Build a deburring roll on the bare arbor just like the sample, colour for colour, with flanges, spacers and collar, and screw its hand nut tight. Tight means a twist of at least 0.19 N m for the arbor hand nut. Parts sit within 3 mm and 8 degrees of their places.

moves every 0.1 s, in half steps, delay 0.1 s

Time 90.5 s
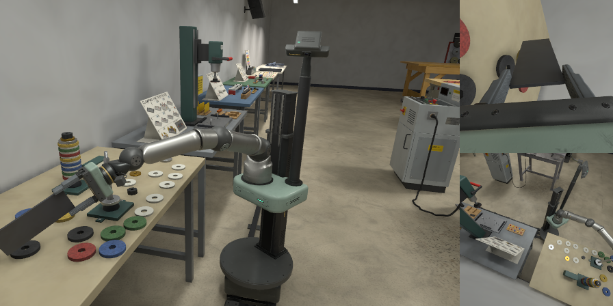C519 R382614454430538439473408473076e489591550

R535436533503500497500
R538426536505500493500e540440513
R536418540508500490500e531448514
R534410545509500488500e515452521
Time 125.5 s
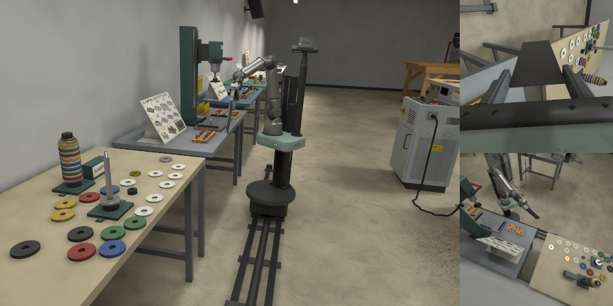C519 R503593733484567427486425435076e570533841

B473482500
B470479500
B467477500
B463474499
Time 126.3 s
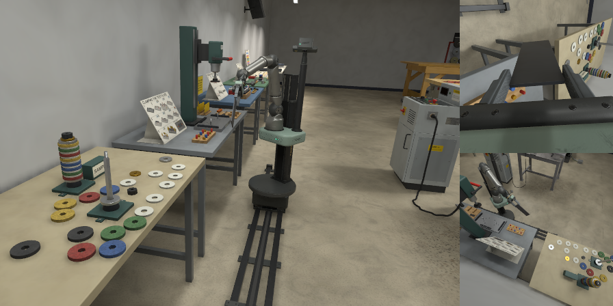C519 R511593770484567427486425435076e577533876

B449465500
B447463499
B445462499
B444461500
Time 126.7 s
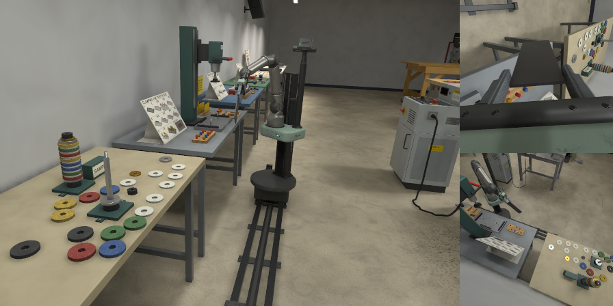C519 R516593798483567427486425435076e583533903

B442460500
B441459500
B441459499
B441459499
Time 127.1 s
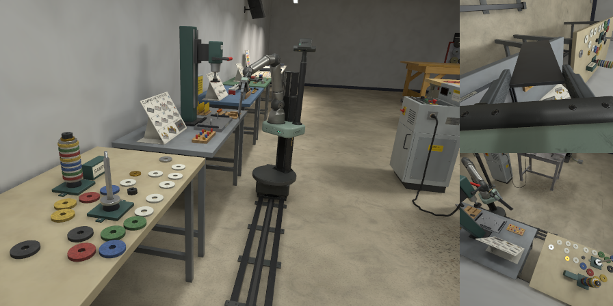C519 R523592829483567427486425435076e590533934

B440459500
B440459500
B442459500
B443460499
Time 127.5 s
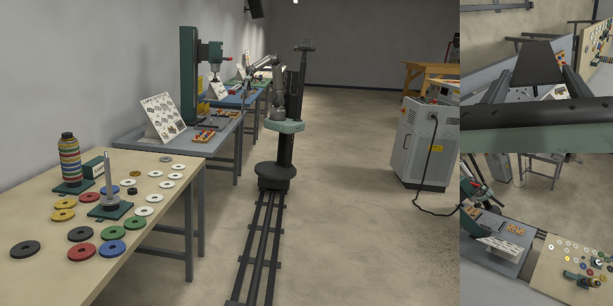C519 R530592861483567427486425435076e596533966

B443461499
B444461500
B447462500
B449465500
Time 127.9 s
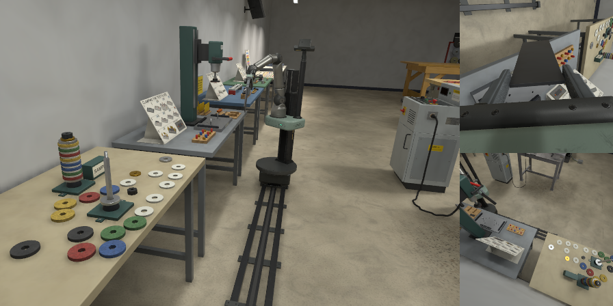C519 R536592891483567427486425435076e603533996

B451467499
B454467499
B457469500
B459472500
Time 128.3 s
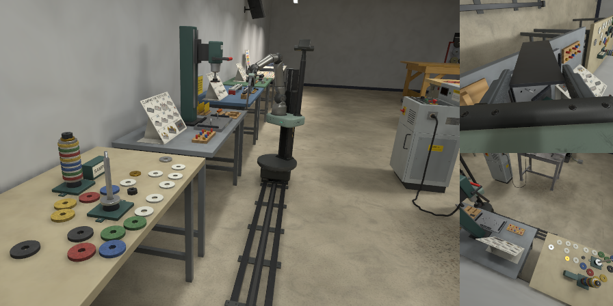C519 R540592917483567427486425435076e608533999

B462474500
B466476500
B470479500
B474482500
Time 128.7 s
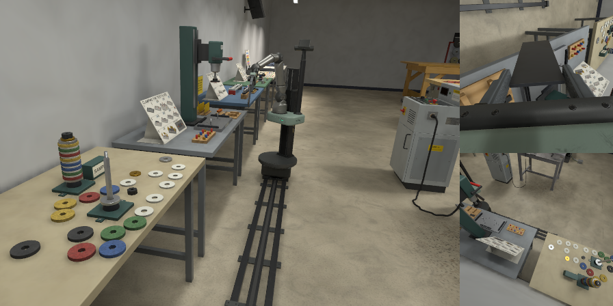C519 R545592936483567427486425435076e613533999

B481486500
hold
hold
hold
